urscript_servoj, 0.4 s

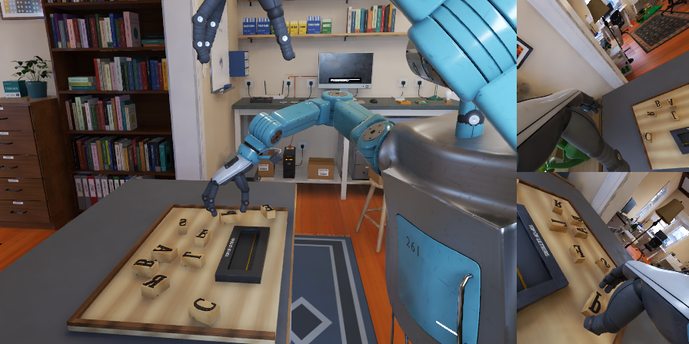R joints 65 105 -51 134 72 -55 44, 433 -406 906, 0 0 -100, 100 -5 0, 58, tips 15 10 124, 21 83 125, 4 84 125. L joints 149 -8 -63 52 79 -115 59, 471 -43 1283, 0 0 -100, -100 0 0, 96, tips 15 12 123, 21 -106 124, 4 -106 125. Torso joints 181. Base. Camera 606 476 1280, -26 -92 -29, -96 28 -1
servoj([1.1308, 1.8284, -0.8849, 2.3335, 1.2631, -0.9588, 0.7700]) # right
rq_move(100) # right
set_thumb([0.015, 0.010, 0.124]) # right
set_index([0.021, 0.083, 0.125]) # right
set_middle([0.004, 0.084, 0.125]) # right
servoj([2.5995, -0.1338, -1.0956, 0.9017, 1.3825, -2.0096, 1.0251]) # left
rq_move(0) # left
set_thumb([0.015, 0.012, 0.123]) # left
set_index([0.021, -0.106, 0.124]) # left
set_middle([0.004, -0.106, 0.125]) # left
set_torso([0.181])
set_base([0.000, 0.000, 0.0000])

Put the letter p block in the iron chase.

servoj([1.1171, 1.8247, -0.9070, 2.3373, 1.2260, -0.9370, 0.7905]) # right
rq_move(104) # right
set_thumb([0.015, 0.012, 0.124]) # right
set_index([0.021, 0.082, 0.125]) # right
set_middle([0.004, 0.082, 0.125]) # right
set_base([0.000, 0.000, -0.0001])
